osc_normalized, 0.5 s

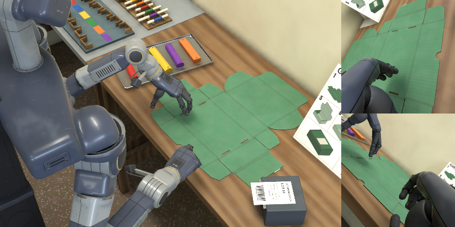R 371 -121 56, 44 24 -86, 78 37 50, 17, tips 17 25 107, 17 70 108, 6 44 74, -10 40 66, -22 39 60. L 464 110 59, -3 2 -100, -69 72 4, 96, tips 15 13 123, 21 -104 125, 4 -106 125, -13 -107 122, -28 -105 102. Base. Camera -173 -942 1259, 37 61 -70, 84 -55 -3

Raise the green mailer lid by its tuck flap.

[0.519, -0.204, 0.024, -0.170, 0.348, -0.184, 0.65, 0.000, 0.000, 0.000, 0.000, 0.000, 0.000, 0.000, 0.000, 0.000, 0.000, 0.000, 0.000, 0.000, 0.000, 0.000, 0.252, 0.262, 0.022, 0.036, 0.032, 0.397, -1.00, 0.000, 0.000, 0.000, 0.000, 0.000, 0.000, 0.000, 0.000, 0.000, 0.000, 0.000, 0.000, 0.000, 0.000, 0.000, 0.000, 0.000, 0.000]
